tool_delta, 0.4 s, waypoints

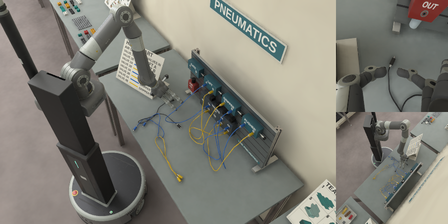R -34 1452 1365, 45 86 25, 59 -7 -80, 23, tips 0 -25 158, 30 124 157, 0 22 160, -30 124 157. Base. Camera 1515, -2 76 64, 100 2 0

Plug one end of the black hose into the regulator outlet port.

R498498538486519511501t500499500i500499500m500500500r500500501
